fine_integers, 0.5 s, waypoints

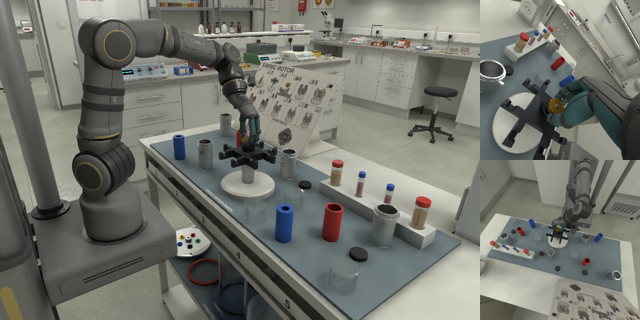R 409 -58 157, -1 2 -100, -9 -100 -1, 28, tips 12 20 104, 18 62 106, 3 59 105. Base. Camera -64 -711 462, 51 75 -42, 83 -56 1
40854,-5816,15677,-31232,1477,139,2815,1179,2023,10437,1844,6248,10571,253,5948,10475,0,0,0

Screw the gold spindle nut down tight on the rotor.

40844,-5821,15832,-28098,-13831,175,4186,1272,1283,10439,1747,6604,10476,298,6660,10478,13,33,6
